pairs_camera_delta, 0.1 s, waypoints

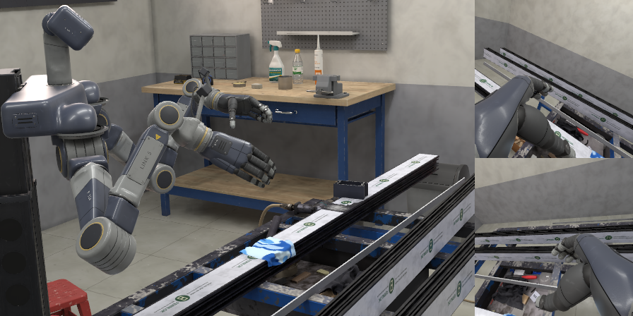R 40 20 1604, 49 47 74, 77 17 -61, 75, tips 15 2 124, 21 91 126, 4 93 125, -12 93 122, -28 95 107. L 40 -116 2134, 33 67 -67, -94 28 -19, 96, tips 15 12 123, 21 -106 124, 4 -106 125, -13 -107 122, -28 -104 102. Camera 1520, -4 -97 -24

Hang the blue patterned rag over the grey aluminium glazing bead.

R: position x=-6 y=+25 z=+59 rotation rx=-11.9 ry=-0.2 rz=-5.2 grip=-18 thumb thumb_x=+0 thumb_y=+9 thumb_z=+0 index index_x=+0 index_y=-5 index_z=+0 middle middle_x=+0 middle_y=-5 middle_z=+0 ring ring_x=+0 ring_y=-9 ring_z=+0 little little_x=+1 little_y=-10 little_z=+2 | L: position x=+0 y=+0 z=+1 rotation rx=+0.0 ry=+0.0 rz=-0.1
